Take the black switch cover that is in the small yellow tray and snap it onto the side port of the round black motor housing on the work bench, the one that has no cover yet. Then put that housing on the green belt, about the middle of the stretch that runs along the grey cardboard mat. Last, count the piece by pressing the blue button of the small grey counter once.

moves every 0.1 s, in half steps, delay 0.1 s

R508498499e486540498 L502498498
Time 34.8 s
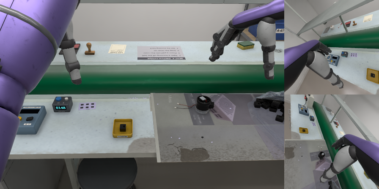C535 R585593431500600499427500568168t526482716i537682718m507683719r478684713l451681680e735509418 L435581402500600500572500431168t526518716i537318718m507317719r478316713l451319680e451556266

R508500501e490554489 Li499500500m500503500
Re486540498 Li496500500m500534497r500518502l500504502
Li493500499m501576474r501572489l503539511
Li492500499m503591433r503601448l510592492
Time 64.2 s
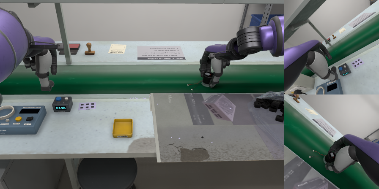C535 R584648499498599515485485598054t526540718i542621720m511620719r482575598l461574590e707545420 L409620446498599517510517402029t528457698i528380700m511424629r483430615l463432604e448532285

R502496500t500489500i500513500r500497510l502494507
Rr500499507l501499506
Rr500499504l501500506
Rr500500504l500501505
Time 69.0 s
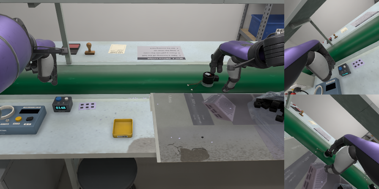C535 R585627463497594533485467593082t526528718i542636720m511636720r483570616l463569604e715547412 L409623446497598519516520403000t537423640i531416718m511424631r483430616l461432604e448536282

L513542490513482504500
R502498498 L515540494509488503500
L514536496504494501500
L511530494502498502500
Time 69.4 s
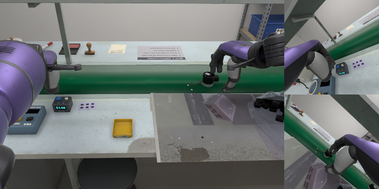C535 R585627463497594533485467593082t526528718i542636720m511636720r483570616l463569604e715547412 L410632446492596526529528408000t537423640i531416718m511424631r483430616l461432604e452546277

L507520493
hold
hold
hold
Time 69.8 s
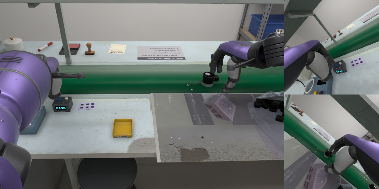C535 R584627463497594533485467593082t526528718i542636720m511636720r483570616l463569604e715547412 L410637446492596527529529409000t537423640i531416718m511424631r483430616l461432604e454548278

hold
L509498492
hold
L509500494
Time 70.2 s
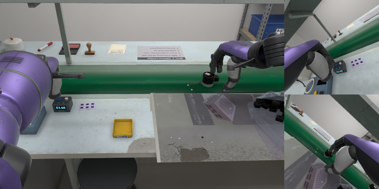C535 R584627463497594533485467593082t526528718i542636720m511636720r483570616l463569604e715547412 L410638446491596527529529409000t537423640i531416718m511424631r483430616l461432604e454548278

L509504494
L511506492
L511508492
L509508492
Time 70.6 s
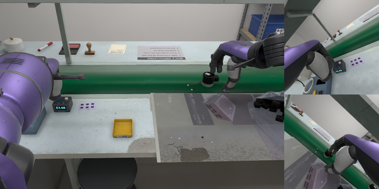C535 R584627463497594533485467593082t526528718i542636720m511636720r483570616l463569604e715547412 L410639446491596527529529409000t537423640i531416718m511424631r483430616l461432604e455548279

L509508492i499498501
L511508492i499499501
L509496492i499499500
hold
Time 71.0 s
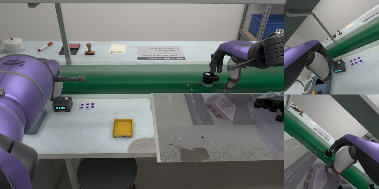C535 R585627463497594533485467593082t526528718i542636720m511636720r483570616l463569604e715547412 L410640446491596528529529409000t537423640i530417718m511424631r483430616l461432604e456548279

hold
R502498498 Li499497501
Li499496501
hold
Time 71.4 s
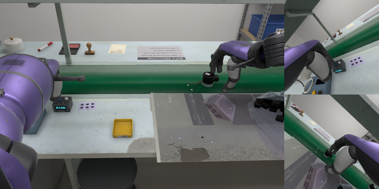C535 R584627463497594533485467593082t526528718i542636720m511636720r483570616l463569604e715547412 L410640446491596528529529409000t537423641i530419717m511424631r483430616l461432604e456548279

Li499496501
L511488492i499495502
L509474492i499494502
L507458495
L508446497i500501500
